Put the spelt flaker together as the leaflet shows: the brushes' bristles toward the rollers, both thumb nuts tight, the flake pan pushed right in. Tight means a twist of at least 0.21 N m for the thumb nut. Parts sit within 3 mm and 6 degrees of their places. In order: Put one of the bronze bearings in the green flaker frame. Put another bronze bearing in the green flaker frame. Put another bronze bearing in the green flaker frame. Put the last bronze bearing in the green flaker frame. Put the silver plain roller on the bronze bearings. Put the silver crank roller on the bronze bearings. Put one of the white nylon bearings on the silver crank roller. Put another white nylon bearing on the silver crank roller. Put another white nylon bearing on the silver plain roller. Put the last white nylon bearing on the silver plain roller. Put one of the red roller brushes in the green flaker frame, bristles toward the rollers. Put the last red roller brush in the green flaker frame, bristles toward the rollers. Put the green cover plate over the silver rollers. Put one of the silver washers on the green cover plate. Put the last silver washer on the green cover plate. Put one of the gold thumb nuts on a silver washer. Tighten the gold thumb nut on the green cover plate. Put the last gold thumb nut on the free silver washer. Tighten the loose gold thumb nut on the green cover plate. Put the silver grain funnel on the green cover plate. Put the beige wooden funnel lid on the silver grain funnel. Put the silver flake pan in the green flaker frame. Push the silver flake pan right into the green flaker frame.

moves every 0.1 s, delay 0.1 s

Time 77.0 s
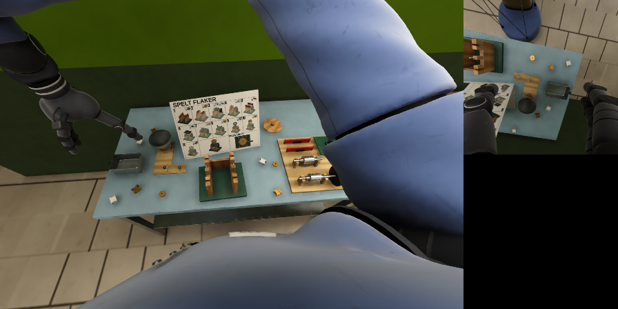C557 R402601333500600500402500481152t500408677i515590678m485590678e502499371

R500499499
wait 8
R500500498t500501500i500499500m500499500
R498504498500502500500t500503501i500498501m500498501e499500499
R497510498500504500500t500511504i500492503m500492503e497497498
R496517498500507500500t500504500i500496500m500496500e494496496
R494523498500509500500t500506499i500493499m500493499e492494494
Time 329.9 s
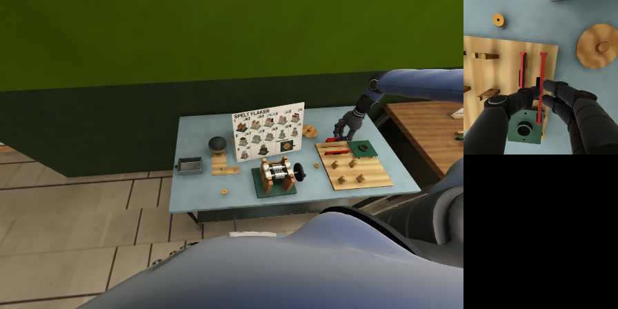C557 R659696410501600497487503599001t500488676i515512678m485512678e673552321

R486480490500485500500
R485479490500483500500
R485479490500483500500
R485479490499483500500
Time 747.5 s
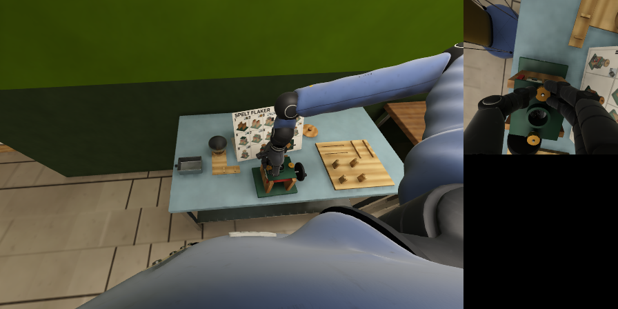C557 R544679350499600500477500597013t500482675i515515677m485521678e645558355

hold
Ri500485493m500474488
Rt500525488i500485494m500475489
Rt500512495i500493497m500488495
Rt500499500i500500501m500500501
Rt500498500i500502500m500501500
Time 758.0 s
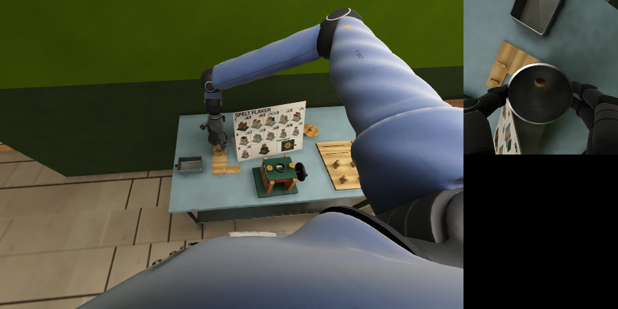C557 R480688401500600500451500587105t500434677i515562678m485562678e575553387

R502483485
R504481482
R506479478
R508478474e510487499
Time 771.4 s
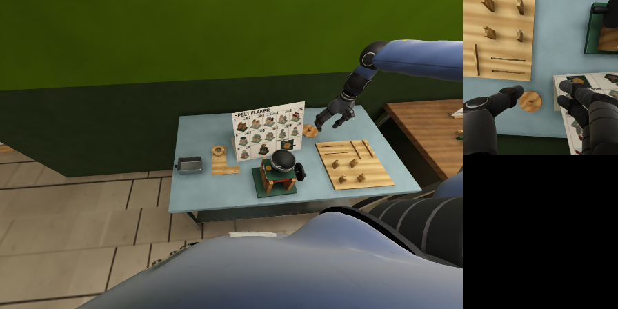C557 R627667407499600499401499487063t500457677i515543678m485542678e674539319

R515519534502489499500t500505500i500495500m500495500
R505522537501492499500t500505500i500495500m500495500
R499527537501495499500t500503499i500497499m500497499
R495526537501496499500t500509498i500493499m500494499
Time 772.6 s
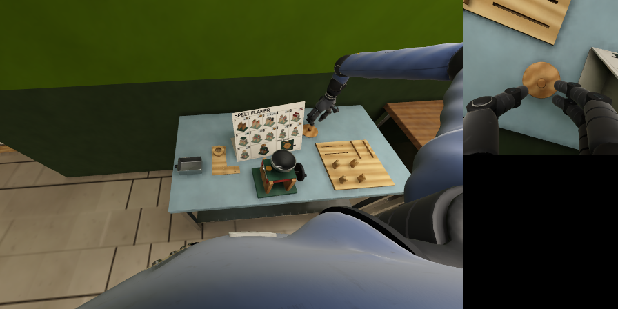C557 R633697442500600499407499464046t500465677i515534679m485533678e649552350

R498508501
hold
hold
hold
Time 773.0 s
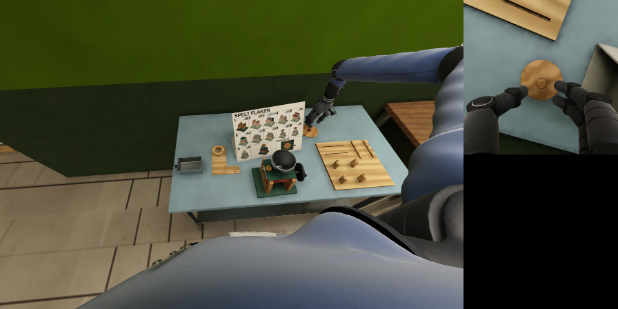C557 R633702444500600499407499464046t500465677i515534679m485533678e647555352

R499498498
R499499499i500499500
R499501499
R499504499t500501500m500499500
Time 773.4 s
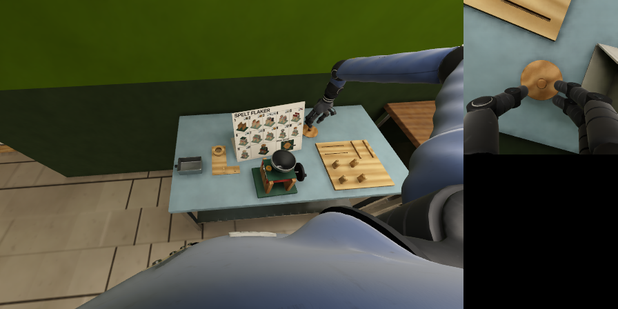C557 R633702444500600500407500464046t500465677i515534679m485533678e647555352

R499508499t500504499i500496499m500496499
R499511499t500503500i500497500m500497500
R498513498501499500500t500504499i500496499m500496499
R498513498t500501500i500498500m500499500
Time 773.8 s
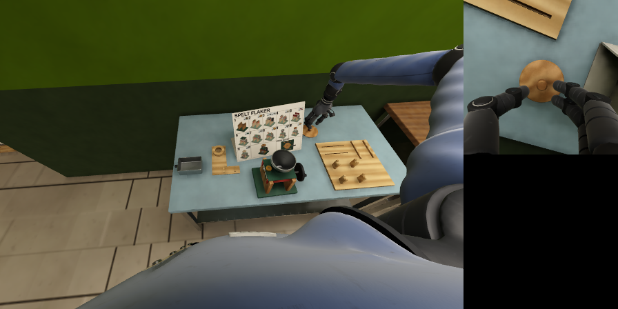C557 R633706444500600499407499464041t500468676i515531678m485531678e646557353

R499510499t500504499i500496499m500497499
R499507499t500500501i500500501m500500501
R499502499i500501500
hold
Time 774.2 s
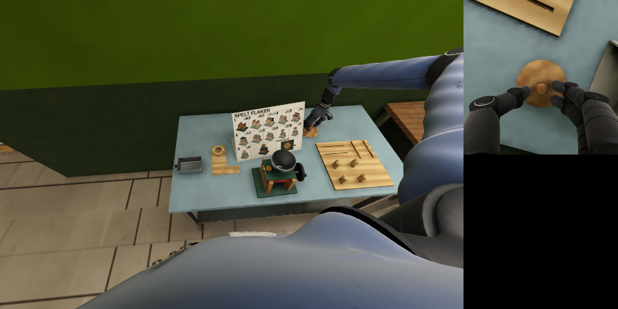C557 R632711444499600500407500463035t500471676i515528678m485529678e645560354

Rt500499500
hold
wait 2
R499500499
R499502499
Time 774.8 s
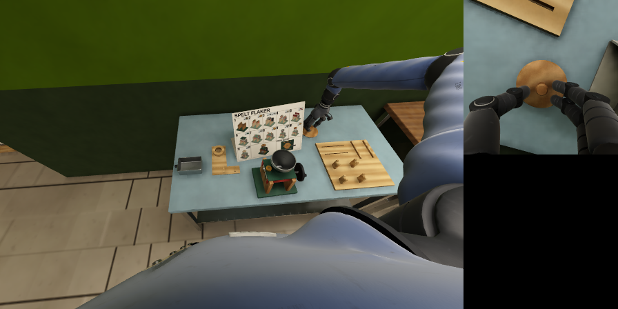C557 R632711444500600500407500463039t500469677i515530678m485530679e645561353

R499503498500500499500
R500503498
R500503499
R500503499
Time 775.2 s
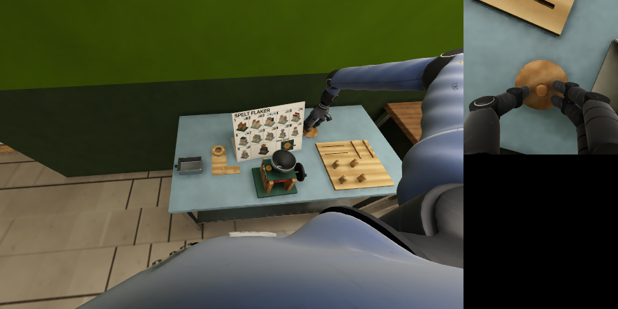C557 R632713444500600500407500463039t500469677i515530678m485530679e644562354

R499502499
R499500499
hold
hold
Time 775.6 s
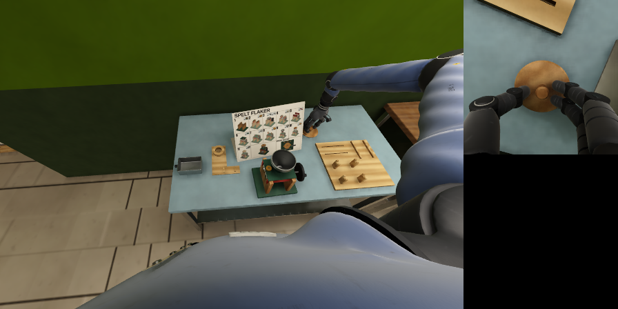C557 R633715444500600500407500463039t500469677i515530678m485530679e643563355

hold
hold
R500497499
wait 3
R499498498t500502500i500499500m500497499
R498499498t500507498i500495499m500494498
Rt500501500i500500501m500498499e493502506
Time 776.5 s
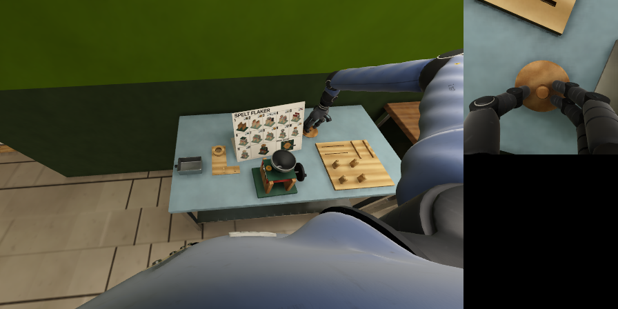C557 R633715444500600500407500463037t500470677i515530678m485529678e643563354

R499499498t500505499i500496499m500496499
Rt500500501i500498501m500500501
Rt500504499i500496499m500498500
Rt500499501i500499501m500500501
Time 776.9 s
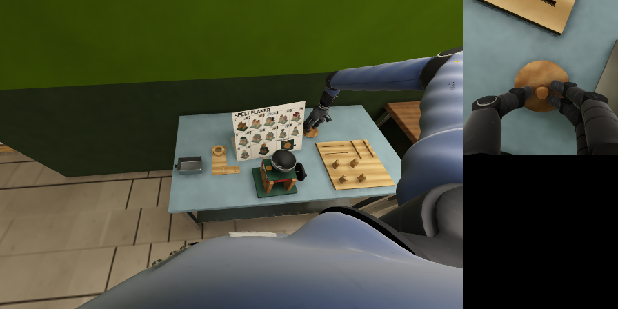C557 R632714444500600500407500463030t500474676i515526678m485525678e643561355

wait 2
Rt500505500i500495500m500495500
Ri500494500
Rt500505500i500494500m500495500
Rt500505500i500494500m500495500
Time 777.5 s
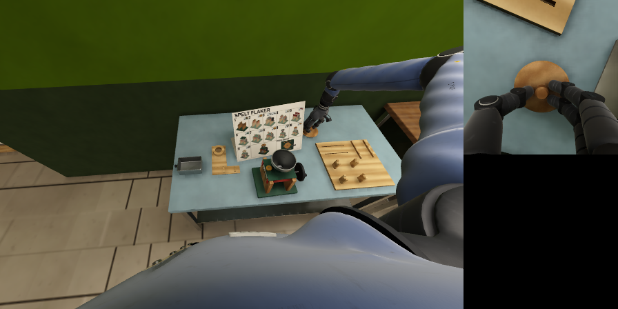C557 R632714444500600500407500463023t500477677i515522678m485522678e643561355

Rt500505500i500494500m500495500
Rt500501500i500494500m500495500
Rt500502499i500498499m500498499
R499499499t500508497i500494497m500495498
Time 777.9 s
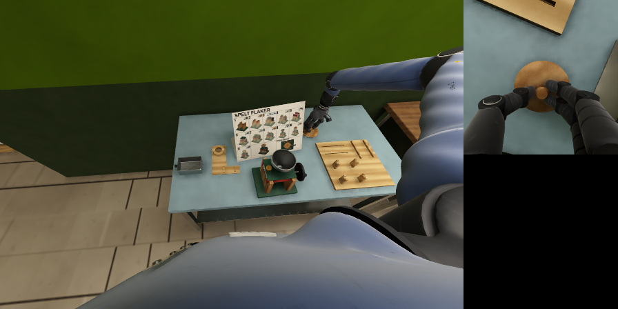C557 R632714444500600500407500463016t500479677i515517679m485518679e643561355

Rt500514495i500492496m500492497
Rt500515494i500490496m500491496
Ri500489496m500490496
hold
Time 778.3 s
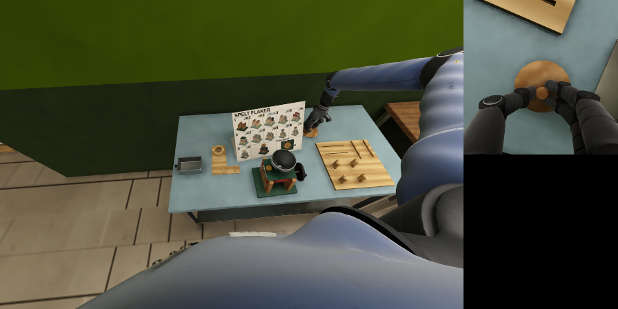C557 R632715444500600500407500463013t500481676i515517678m485517678e643562355

hold
R499496498
R499493498
R500490498
R500489498
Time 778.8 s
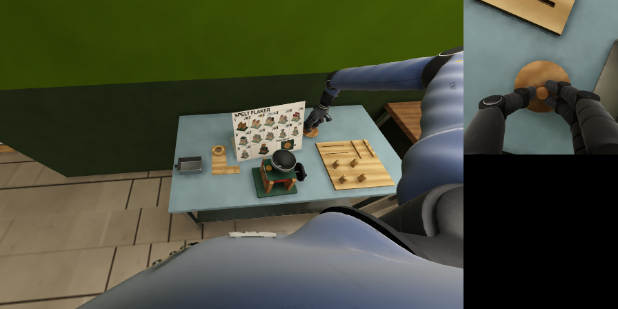C557 R632713444500600500407500463013t500481676i515517678m485517678e643561355

R499488498
R499488498
R500490498
R500493498
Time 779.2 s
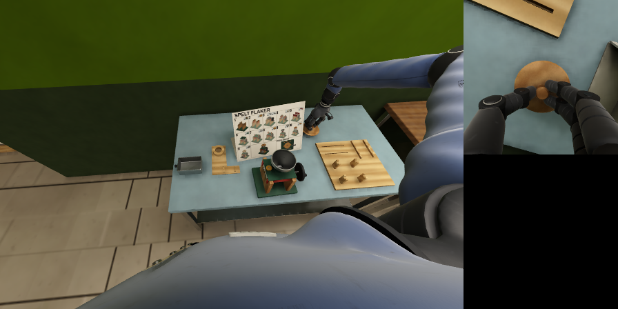C557 R633709443500600500407500463013t500481676i515517678m485517678e645559353

R499495499
hold
hold
hold
R499494497
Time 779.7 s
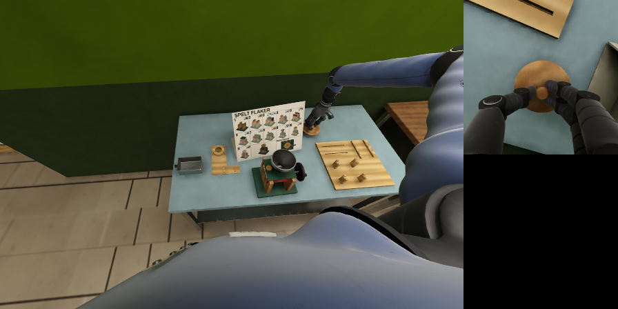C557 R633708443500600500407500463013t500481676i515517678m485517678e645558353

R500490495
R501486492
R501483490
R501480487
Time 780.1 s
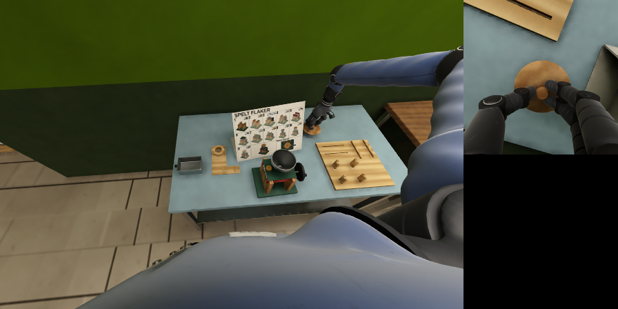C557 R633705442500600500407501463013t500481676i515517678m485517678e648556351

R501477485
R501475481
R500473476499500500500
R500471471e518486481
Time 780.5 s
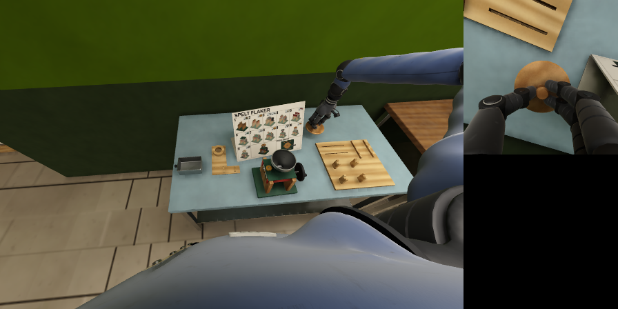C557 R633697436500600501407501463013t500482676i515517678m485517678e655551344

R501470468
R500469466
R500470465
R497470467
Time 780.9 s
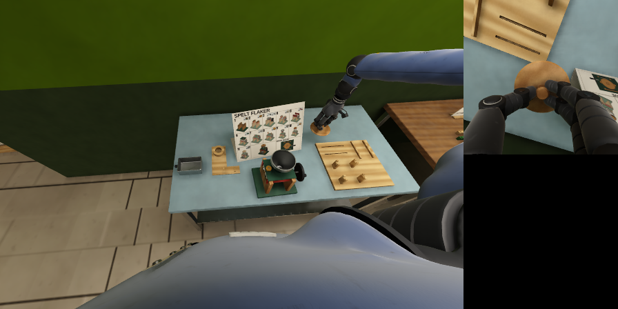C557 R634685423501600501407501463013t500482676i515517678m485517678e665545332

R492471468
R485473470
R479474471
R476475470
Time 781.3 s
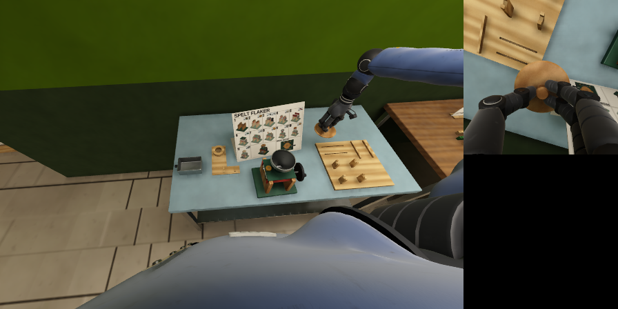C557 R630673410501600501407501464013t500482676i515517678m485517678e674543320

R475475470
R474475471e505495490
R474475471e504496491
R474475471e504497492
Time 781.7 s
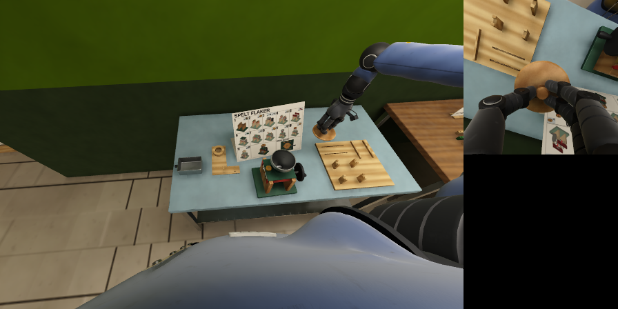C557 R620663398501600501407501464013t500482676i515517678m485517678e677541313

R475475471e504498492
R474475472e503496494
R473478471e502499496
R470481473e499497501
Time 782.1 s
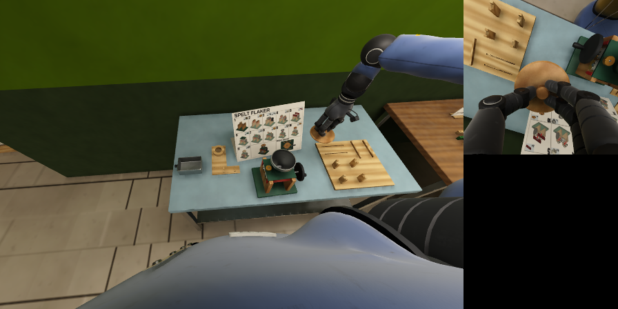C557 R610652386501600501407501463013t500482676i515517678m485517678e679540309

R467487475e496495507
R463491477
R461494478
R461497479
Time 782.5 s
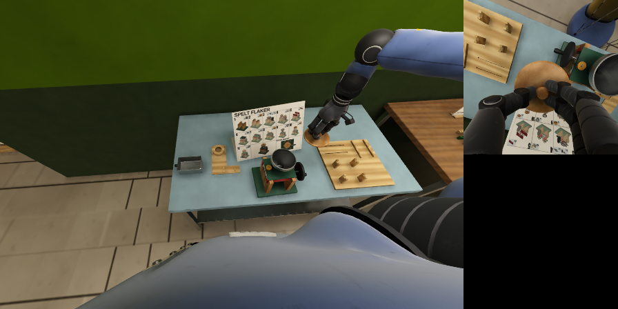C557 R596646375501600501407501463013t500482676i515517678m485517678e678537312

R463498480
R467497482e489494518
R471497484e490494516
R474498485e491496514
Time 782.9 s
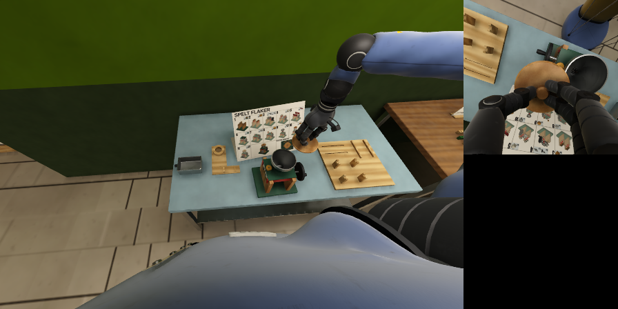C557 R581646367501600500407501464012t500482676i515517678m485517678e673535321

R478499487e492498511
R481498489
R484497491
R488497493
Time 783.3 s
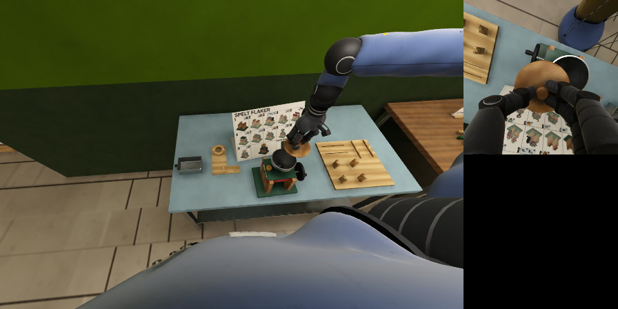C557 R572645362501600500407501464012t500482676i515517678m485517678e668532329

R492499495
R495499496
hold
hold
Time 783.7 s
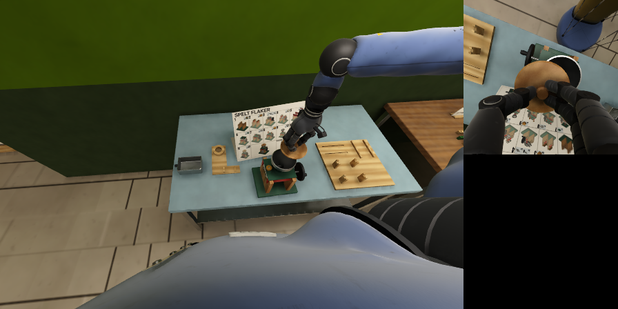C557 R568645361501600500407500463012t500482676i515517678m485517678e666531331

hold
R499498499
hold
R497499498
R496500496
R494500494
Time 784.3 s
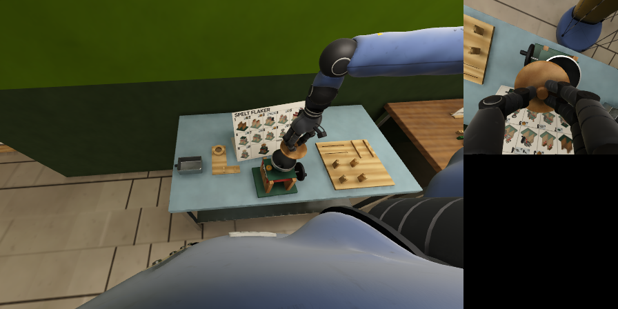C557 R568645360500600500407500463012t500482676i515517678m485517678e666531332

R492501492
R490502490
R488502489
R487502489
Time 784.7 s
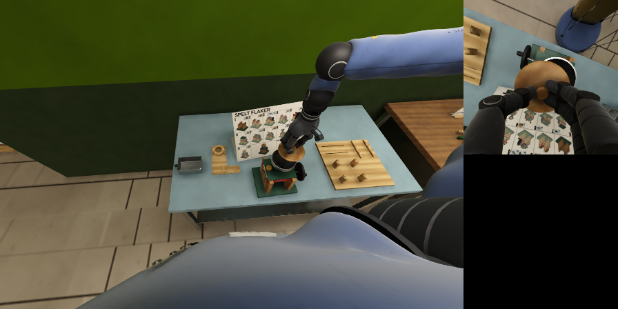C557 R565647358500600500407500463012t500482676i515517678m485517678e664532334

R488503489
R490503491
R492504493
R495505495e499501501
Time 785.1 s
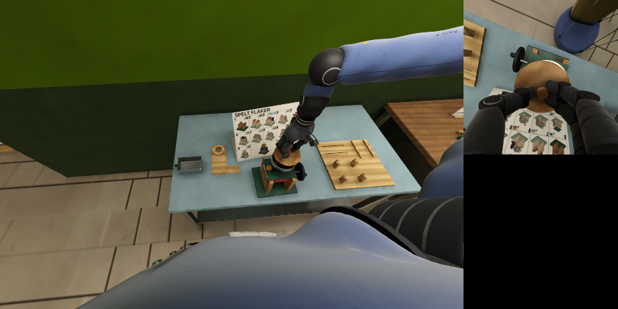C557 R560648354501600500407500463012t500482676i515517678m485517678e660532339

R498505497
R499504499
R499503499
hold
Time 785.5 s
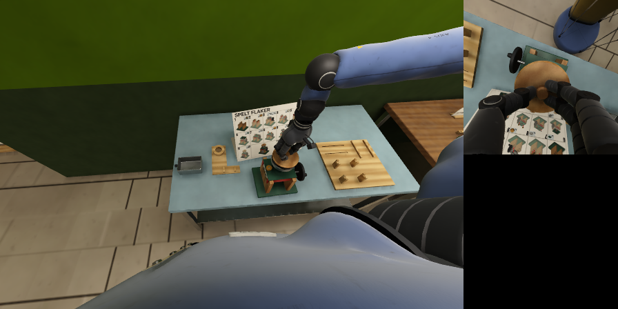C557 R559651353501600500407500463012t500482676i515517678m485517678e659532340

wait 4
R499499498
hold
hold
hold
R499499499
R499500499
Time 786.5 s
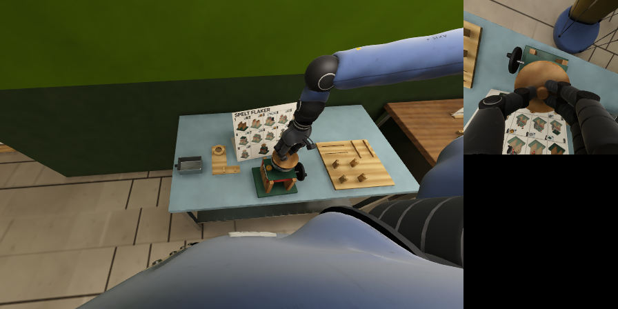C557 R559652353500600500407500463012t500482676i515517678m485517678e659533340

R499501499
R499501498
R499501498
R498501499
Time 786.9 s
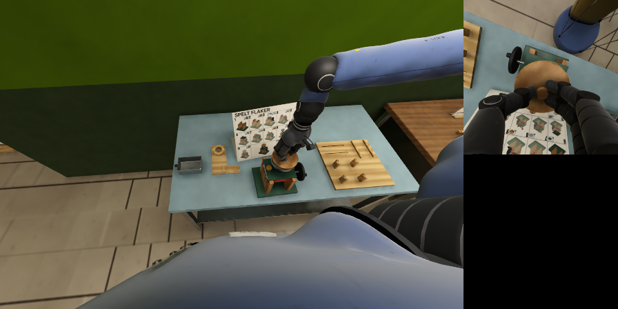C557 R559653353500600500407500463012t500482676i515517678m485517678e659533340

R499501499
R499501499
R499501498
R499501498
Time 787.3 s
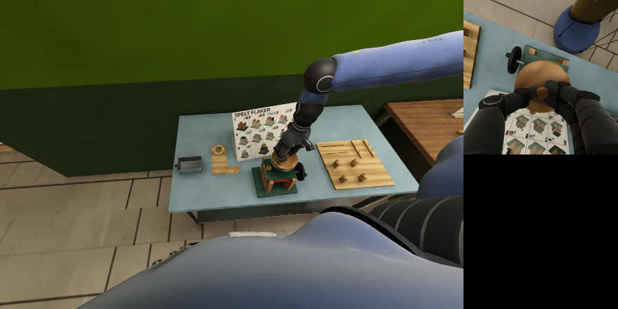C557 R559654353500600500407500463012t500482676i515517678m485517678e659534341

R499501498
R499501499
R499501499
R499501498
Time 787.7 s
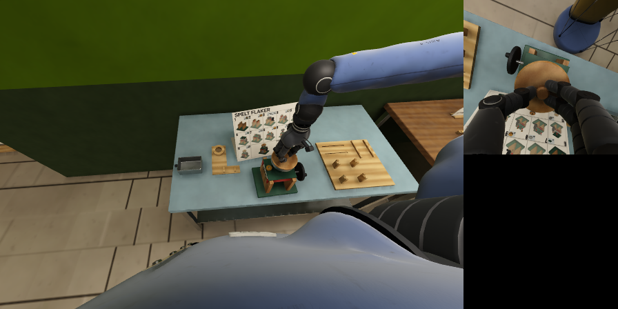C557 R559655353500600500407500463012t500482676i515517678m485517678e658535341

R499501498
R499498499
hold
hold
R499499498
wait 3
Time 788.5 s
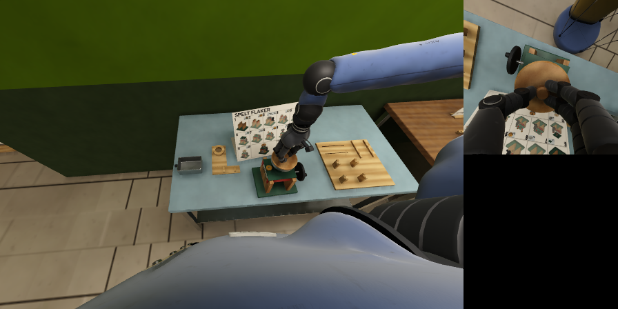C557 R559656353500600500407500463012t500482676i515516678m485516678e659535341

R498498498
R498499498
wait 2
R498499498
hold
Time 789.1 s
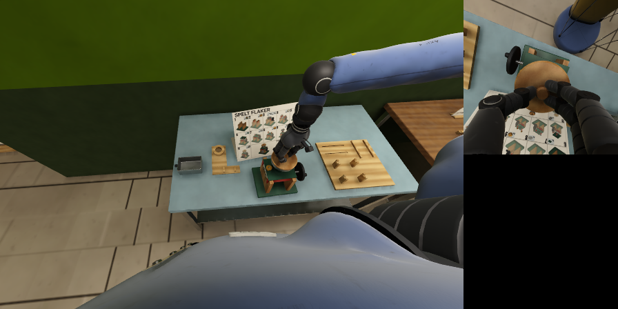C557 R559656353500600500407500463012t500482676i515516678m485516678e658535341

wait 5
Rt500507498i500494498m500495499
Rt500501500i500499500m500499500
Rt500499500i500501500m500501500
Rt500497500i500503500m500503500
Rt500496500i500504500m500504500
Rt500492500i500509500m500508500
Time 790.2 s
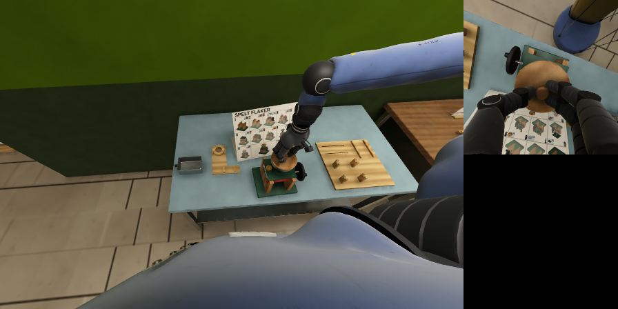C557 R559656353500600500407500463017t500479676i515518678m485519678e658535341

Rt500487500i500514500m500513500
Rt500486500i500515500m500514500
Rt500488500i500512500m500512500
Rt500497500i500508500m500508500
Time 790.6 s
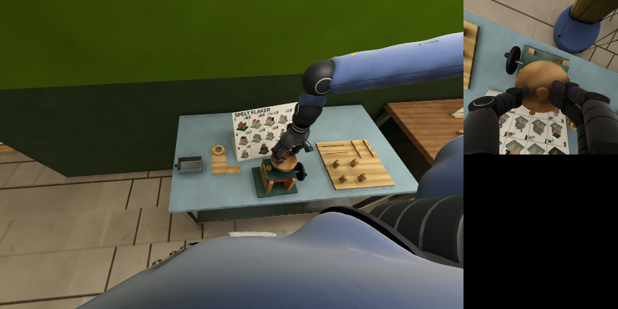C557 R559656353500600500407500463042t500466676i515531678m485531678e658535341

Rt500503500m500505500
Ri500502500
Rt500501500i500503500m500504500
Rt500504499i500496500m500496500
